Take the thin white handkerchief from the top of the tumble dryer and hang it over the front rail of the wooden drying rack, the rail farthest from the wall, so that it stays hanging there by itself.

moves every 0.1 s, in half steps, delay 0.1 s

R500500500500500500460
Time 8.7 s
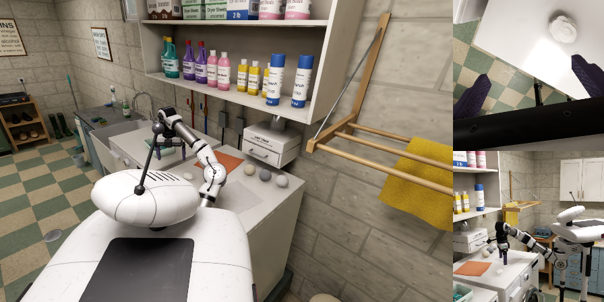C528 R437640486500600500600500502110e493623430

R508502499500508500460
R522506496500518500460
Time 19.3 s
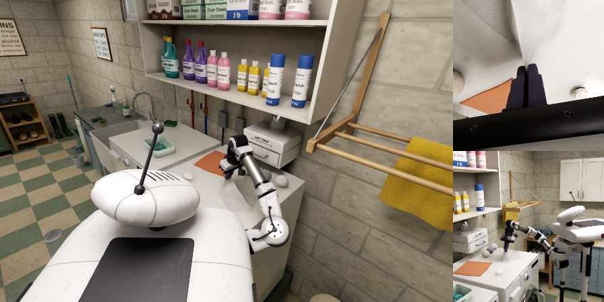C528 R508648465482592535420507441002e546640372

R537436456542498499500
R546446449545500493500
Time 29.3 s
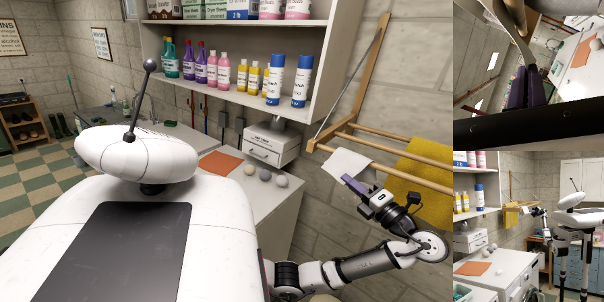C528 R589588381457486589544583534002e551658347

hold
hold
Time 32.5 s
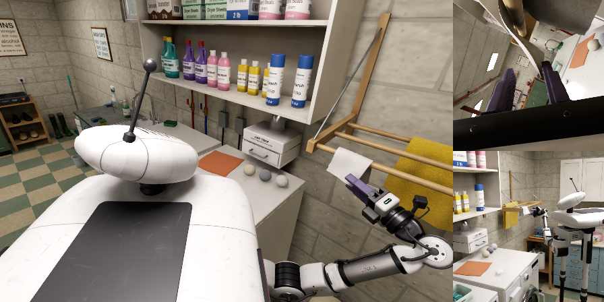C528 R592588377458486590544583534036e551655345

R522506471500504500500
R514506469
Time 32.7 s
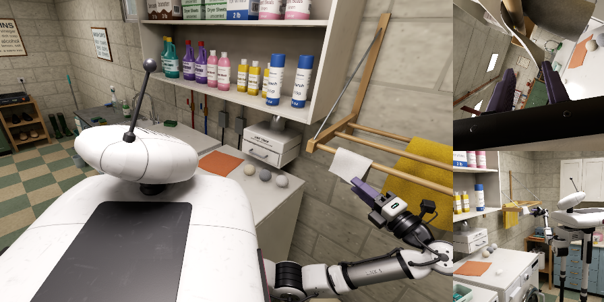C528 R594589375458486590545583534036e551654344

R506508464500504500500
R491510457500506500500
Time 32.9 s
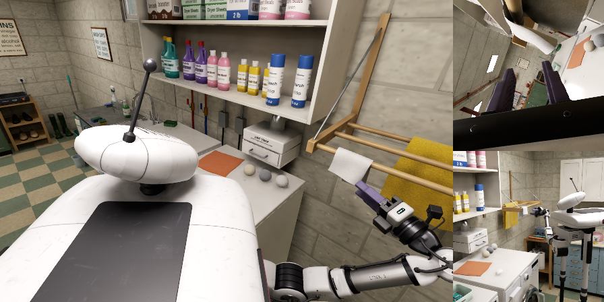C528 R595590371459486590545583533036e550652342

R471510450500506500500e485536461
R460512445500506500500e481544455
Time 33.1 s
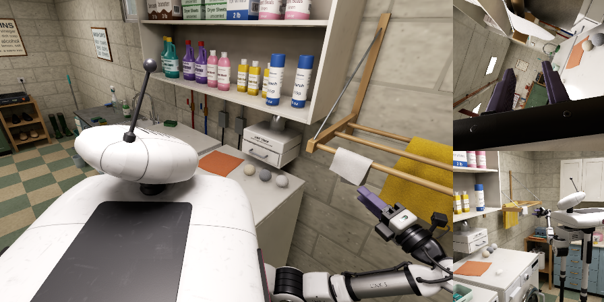C528 R594591366462486591546583532036e550653339

R458514445500506500500
R463512451500504500500
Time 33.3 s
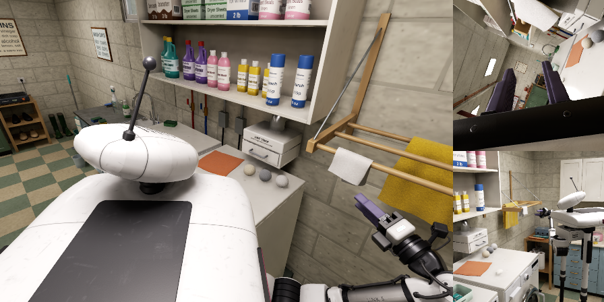C528 R588593359465486593547583531036e547661332

R471508462500504500500
R482506477
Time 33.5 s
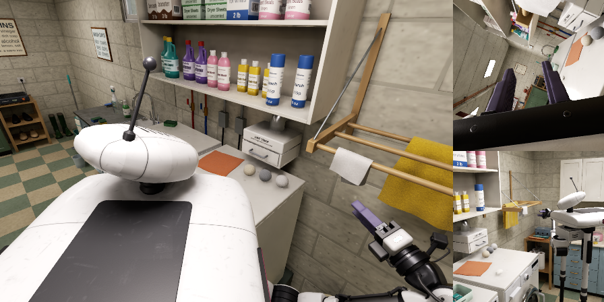C528 R584594354466486593547583530036e545663330

hold
hold
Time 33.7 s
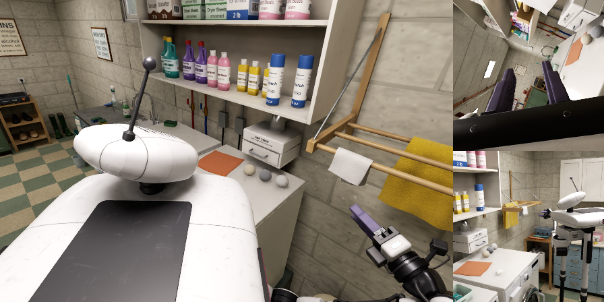C528 R584594353467486593547583530036e545664329

hold
hold
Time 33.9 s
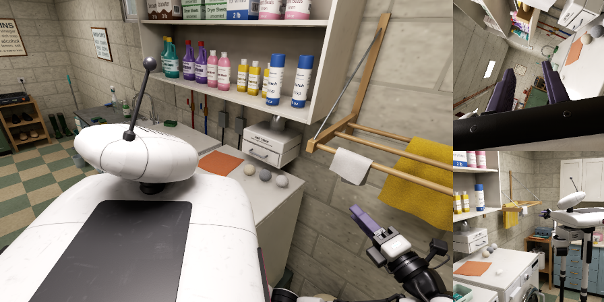C528 R584594353467486593547583530036e545664329

hold
R500500500
